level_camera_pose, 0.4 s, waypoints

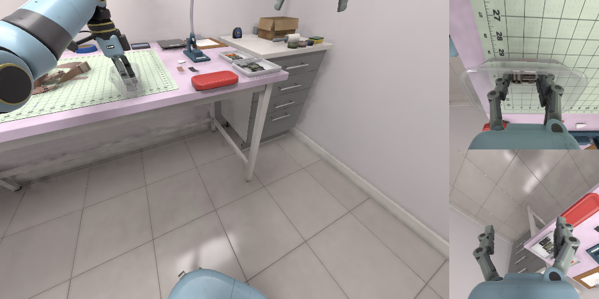R 182 23 448, -2 100 -3, -95 0 33, 104. L -330 220 534, 4 100 4, -44 -2 90, 51. Camera 235, 0 72 70, 100 0 0
R546506362498600497405500533104 L417555383504600504456498590051

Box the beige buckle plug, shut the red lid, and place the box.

L417555383504600504456498590066
